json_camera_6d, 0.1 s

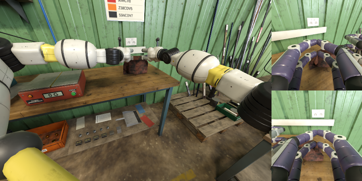R 97 -353 903, -39 -38 84, 92 -21 33, 0, tips 29 -8 235, 29 11 236, -29 11 236, -29 -14 236. L -86 -334 871, 15 -40 91, 99 8 -13, 0, tips 29 9 235, 29 -9 235, -29 -10 235, -29 15 235. Camera 1259, 0 -85 -53
{"right": {"position": [0.097, -0.353, 0.903], "rotation": [-0.052, -0.900, -0.433, 0.920, -0.212, 0.330], "gripper": 0.000, "thumb": [0.029, -0.008, 0.235], "index": [0.029, 0.011, 0.236], "middle": [-0.029, 0.011, 0.236], "ring": [-0.029, -0.014, 0.236]}, "left": {"position": [-0.086, -0.334, 0.871], "rotation": [0.024, -0.915, -0.404, 0.988, 0.084, -0.132], "gripper": 0.000, "thumb": [0.029, 0.009, 0.235], "index": [0.029, -0.009, 0.235], "middle": [-0.029, -0.010, 0.235], "ring": [-0.029, 0.015, 0.235]}}

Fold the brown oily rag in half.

{"right": {"position": [0.103, -0.315, 0.894], "rotation": [-0.102, -0.924, -0.368, 0.873, -0.261, 0.411], "gripper": 0.000, "thumb": [0.029, 0.018, 0.221], "index": [0.029, -0.028, 0.214], "middle": [-0.029, -0.029, 0.214], "ring": [-0.029, 0.027, 0.214]}, "left": {"position": [-0.078, -0.297, 0.864], "rotation": [0.045, -0.937, -0.347, 0.980, 0.109, -0.168], "gripper": 0.000, "thumb": [0.029, -0.017, 0.221], "index": [0.029, 0.030, 0.214], "middle": [-0.029, 0.028, 0.214], "ring": [-0.029, -0.024, 0.214]}}
